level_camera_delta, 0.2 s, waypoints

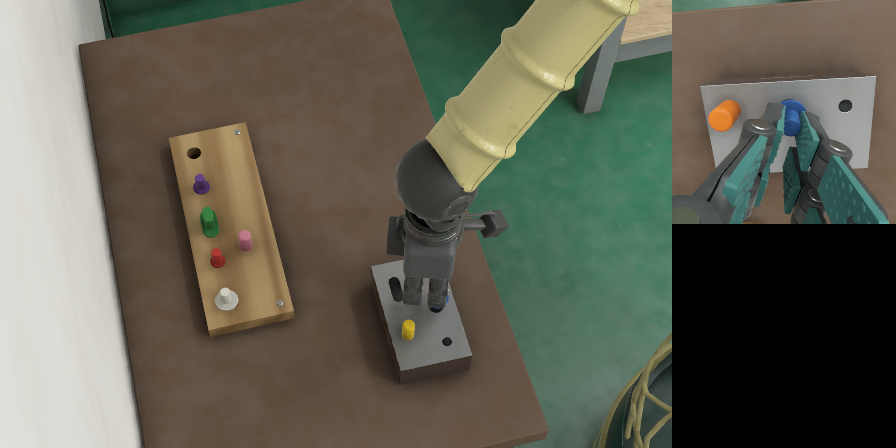R 89 1189 657, 0 100 0, -12 0 -99, 12. Camera 2097, -1 85 53, 100 2 0

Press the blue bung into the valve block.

R499504500500500500489
